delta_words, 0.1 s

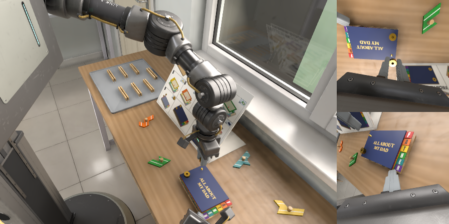R 92 709 314, 7 72 69, 83 35 -44, 0. L 113 646 482, 0 100 0, -28 0 96, 19. Base. Camera 730, 0 67 75, 100 0 0

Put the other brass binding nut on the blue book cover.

R right 0 L right 1 down 1 away 1 tipaway 0 close 10 B500500500
